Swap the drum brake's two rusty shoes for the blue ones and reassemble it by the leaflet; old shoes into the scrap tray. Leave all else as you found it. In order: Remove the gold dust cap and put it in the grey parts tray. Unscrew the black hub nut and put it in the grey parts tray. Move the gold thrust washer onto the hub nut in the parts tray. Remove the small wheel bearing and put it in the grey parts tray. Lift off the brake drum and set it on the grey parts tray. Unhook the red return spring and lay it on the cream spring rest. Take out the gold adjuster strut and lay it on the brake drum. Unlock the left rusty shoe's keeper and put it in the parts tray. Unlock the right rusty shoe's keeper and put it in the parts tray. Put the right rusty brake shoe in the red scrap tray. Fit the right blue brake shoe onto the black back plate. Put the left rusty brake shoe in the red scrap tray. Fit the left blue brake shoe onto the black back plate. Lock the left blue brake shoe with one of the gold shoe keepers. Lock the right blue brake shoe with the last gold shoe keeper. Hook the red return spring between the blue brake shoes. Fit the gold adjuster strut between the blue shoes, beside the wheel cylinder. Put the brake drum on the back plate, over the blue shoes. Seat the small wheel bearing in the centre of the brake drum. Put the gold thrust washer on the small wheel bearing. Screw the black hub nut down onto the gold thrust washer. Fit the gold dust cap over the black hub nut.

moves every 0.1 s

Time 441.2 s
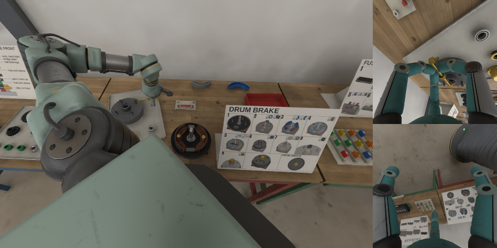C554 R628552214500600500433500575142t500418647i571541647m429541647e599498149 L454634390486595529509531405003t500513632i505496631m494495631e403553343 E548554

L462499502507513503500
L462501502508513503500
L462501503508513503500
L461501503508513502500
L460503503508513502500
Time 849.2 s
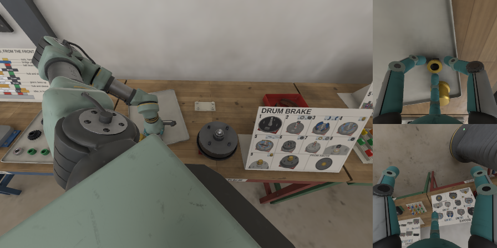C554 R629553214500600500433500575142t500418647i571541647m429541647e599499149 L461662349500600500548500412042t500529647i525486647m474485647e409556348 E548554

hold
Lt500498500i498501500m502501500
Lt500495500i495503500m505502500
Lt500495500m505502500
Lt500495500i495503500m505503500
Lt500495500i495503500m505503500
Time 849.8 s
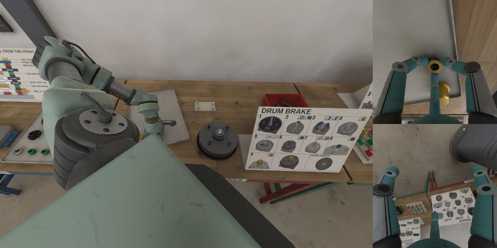C554 R629553214500600500433500575142t500418647i571541647m429541647e599499149 L461662350500600499548500412032t500524647i521488647m479488647e409556348 E548554

Lt500495500i495503500m505503500
Lt500498499i497501499m503502499
Lt500496497i493504496m506504496
L499499499
Lt500496498i494503497m506503497
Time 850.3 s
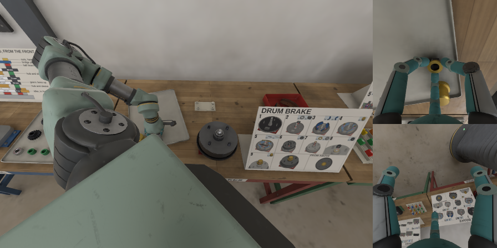C554 R629553214500600500433500575142t500418647i571541647m429541647e599499149 L461662350500600499548500412028t500522646i518490647m480489646e409556348 E548554

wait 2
Lt500494498i493504497m507504497
Lt500490496i488507494m512507494
Lt500487495i484509492m516509492
Lm517509492
Li484509492
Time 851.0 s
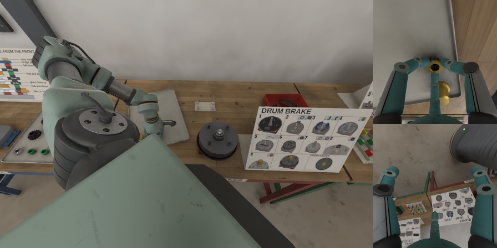C554 R629553214500600500433500575142t500418647i571541647m429541647e599499149 L461662349500600499548500412026t500521646i518490646m481489646e409556348 E548554

hold
hold
L500494499
L500489499
L500486500
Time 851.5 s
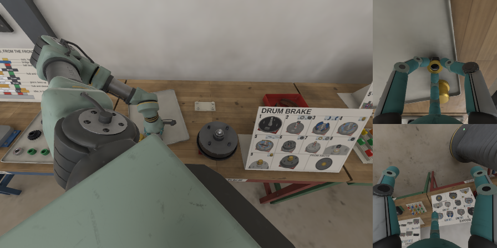C554 R629553214500600500433500575142t500418647i571541647m429541647e599499149 L461660349500600500548500412026t500521646i518490646m481489646e408555347 E548554

L500486500
L500490499
hold
hold
hold
L501491499
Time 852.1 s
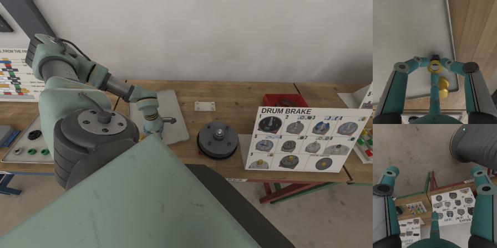C554 R629553214500600500433500575142t500418647i571541647m429541647e599499149 L461657350500600499548500412026t500521646i518490646m481489646e407554346 E548554

L502482499
L503471499i483508492m515510492
L505465498
L513464497
L521466496
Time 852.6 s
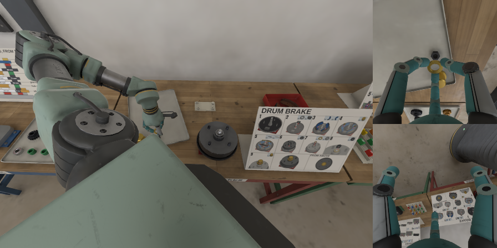C554 R629553214500600500433500575142t500418647i571541647m429541647e599499150 L464646349500600500548500412026t500521646i518490646m481490646e404550344 E548554

L529473495
L534478494
L535482493
L536482492
L535482492e530507521
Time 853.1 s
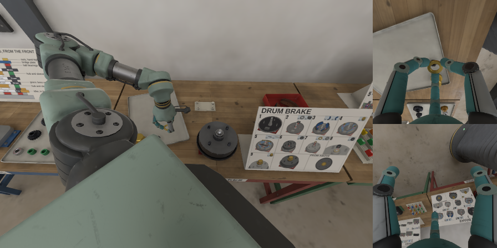C554 R629553214500600500433500575142t500418647i571541647m429541647e599499149 L478636347500600499548500412026t500521646i518490646m481490646e411554350 E548554

L535482493
L535481494
L535482494i485508492m517508492
L535482494
L534482493
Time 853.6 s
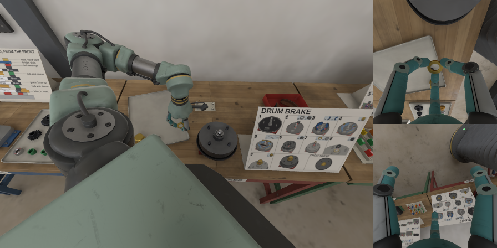C554 R628554214500600500433500575142t500418647i571541647m429541647e599499149 L494629344500600499548500412026t500521646i518490646m481489646e426556358 E548554

L535483493
L535485493
L537489493
L538493493
L539496494
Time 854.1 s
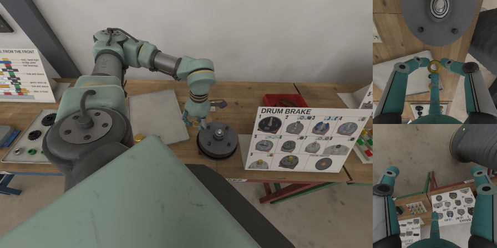C554 R628554214500600500433500575142t500418647i571541647m429541647e599499149 L510623342500600499548500412026t500521646i518490646m481489646e444557364 E548554

L539498495
L539499494
L538500494
L536504494
L533509496
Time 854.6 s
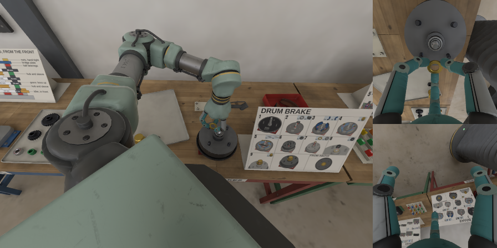C554 R628554214500600500433500575142t500418647i571541647m429541647e599499149 L527624339499600499548500412026t500521646i518490646m481489646e462559366 E548554

L524513497
L514514498
L505510499
hold
hold
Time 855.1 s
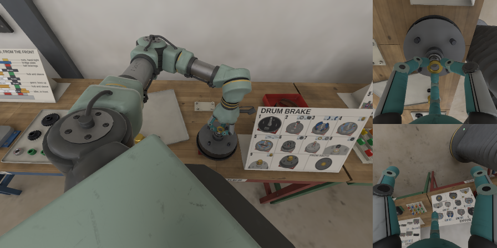C554 R628554213500600500433500575142t500418647i571541647m429541647e599499149 L534629339500600499548500412026t500521646i518490646m481489646e469562366 E548554

hold
hold
hold
L499500500
L498501500
L498502500
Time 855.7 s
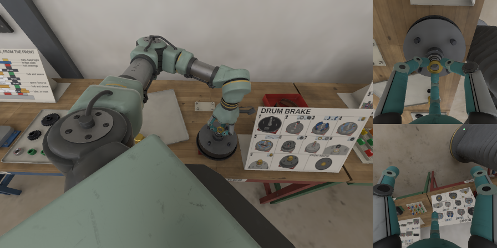C554 R628554214500600500433500575142t500418647i571541647m429541647e599499149 L534629339500600500548500412026t500521646i518490646m481489646e469563366 E548554

L498503500
L499504500
L499505500
L500505500
L499504500
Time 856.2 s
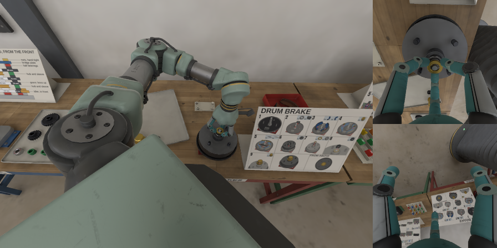C554 R628554214500600500433500575142t500418647i571541647m429541647e599499149 L534632339500600500548500412026t500521646i518490646m481489646e469564366 E548554

L499504500
L499503499
L499503499
L499502499
L499502500
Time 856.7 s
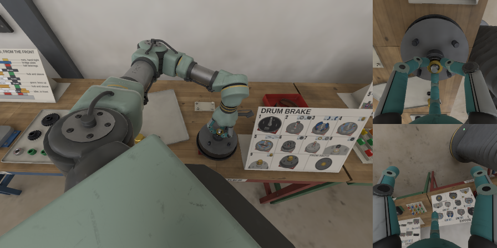C554 R628554213500600500433500575142t500418647i571541647m429541647e599499149 L534634339500600499548500412026t500521646i518490646m481489646e469565365 E548554

L499502500
L498502499
L498502499i484508492m515510492
L499503499
L499498500
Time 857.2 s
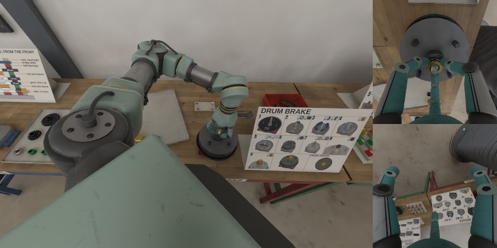C554 R628554214500600500433500575142t500418647i571541647m429541647e599499149 L534635339500600500548500412026t500520646i518490646m481489646e469566365 E548554

hold
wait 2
L499499499
Lm516509492
Lt500494498i492504497m509504497
Lt500501500i499500500m500501500
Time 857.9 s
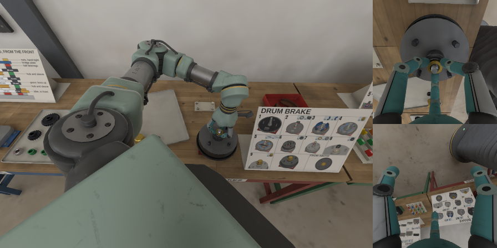C554 R628554213500600500433500575142t500418647i571541647m429541647e599499149 L534634339500600500548500412026t500521646i518490646m481489646e469565365 E548554

Lt500502500i501499500m499500500
Lt500503500i502499500m498499500
Lt500503500i503498500m497498500
Lt500503500i503498500
hold
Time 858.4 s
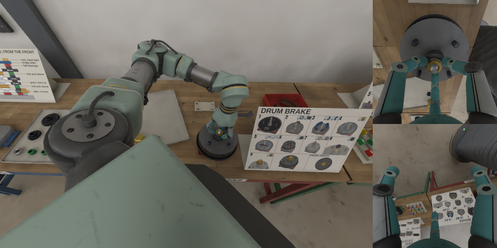C554 R628554214500600500433500575142t500418647i571541647m429541647e599499149 L534634339500600500548500412034t500525646i521487647m477487647e469565365 E548554

Lt500502500i503499500
Lt500502500
Lm499499500
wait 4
L498499500
hold
hold
hold
L498490499t500498500i498501500m502501500
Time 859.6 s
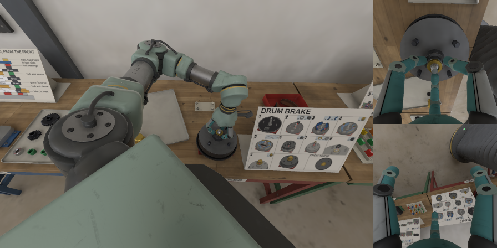C554 R628554213500600500433500575142t500418647i571541647m429541647e599499149 L534634339500600500548500412039t500528646i524486647m476486647e469565365 E548554

L497481499t500497499i495503498m505503498
L491472501t500498500i499501500m502501500
L481471502t500496499i494503498m506503498
L469478505t500501501i501499501m499499501
L459489506t500501501
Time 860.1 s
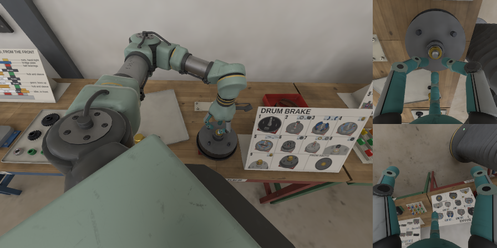C554 R628554213500600500433500575142t500418647i571541647m429541647e598499149 L530625339500600500548500412030t500524646i519489645m480489646e463559366 E548554

L453499506500500500500
L452503506
L453505506
L453505506
L453505505
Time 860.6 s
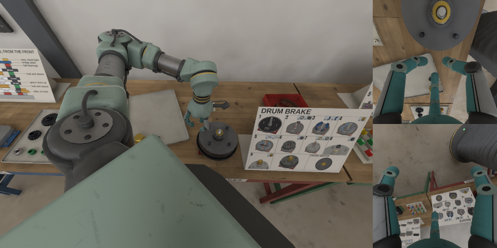C554 R628554214500600500433500575142t500418647i571541647m429541647e599499149 L509626343500600500548500412035t500526647i522487647m478487647e442558364 E548554

L453505505
L453505505
L453504505
L453507505
L454511505
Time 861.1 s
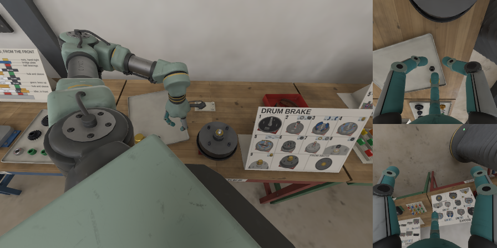C554 R628554214500600500433500575142t500418647i571541647m429541647e599499149 L488628345500600500548500412035t500526647i522487647m478487647e420554355 E548554

L457518505
L460523504
L462526504
L463527505501499500500
L464529505
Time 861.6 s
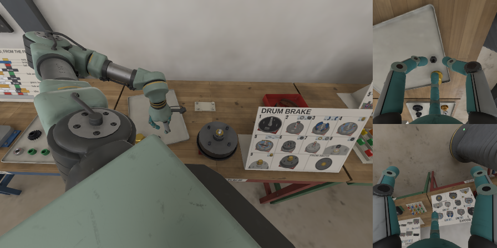C554 R629554214500600500433500575142t500418647i571541647m429541647e599499149 L471639348500600500548500412035t500526647i522487647m478487647e406551346 E548554

L467531504
L476536502
L486539500
L494535499
L498527499
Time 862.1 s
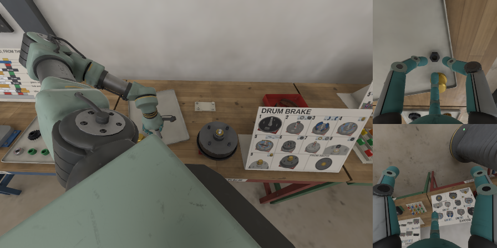C554 R629554214500600500433500575142t500418647i571541647m429541647e600499150 L461655349500600500549500413035t500526647i522487647m478487647e406552345 E548554

L500515499
hold
hold
hold
hold
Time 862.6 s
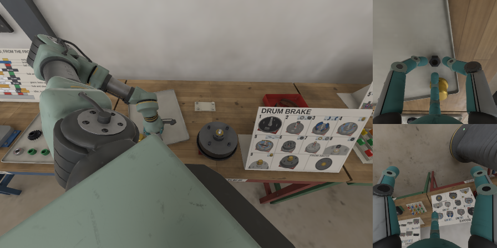C554 R628554214500600500433500575142t500418647i571541647m429541647e599499149 L461659349500600500549500413035t500526647i522487647m478487647e407554347 E548554

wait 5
L500499499
hold
hold
L500500499
L499502499
L499504499
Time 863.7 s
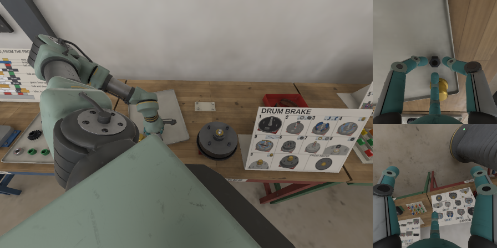C554 R629554214500600500433500575142t500418647i571541647m429541647e599499149 L461659349500600500549500413035t500526647i522487647m478487647e408554347 E548554

L499506499
L499506499
L499507499
L500506499
L500505499
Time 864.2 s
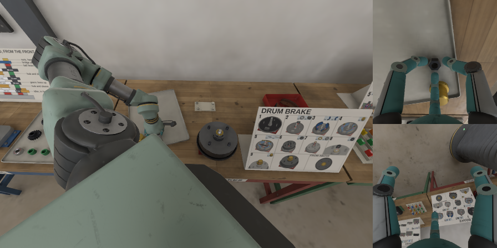C554 R629554214500600500433500575142t500418647i571541647m429541647e599499149 L461662349500600500549500413035t500526647i522487647m478487647e409556348 E548554

L500503500
L499502500
L500501500
hold
hold
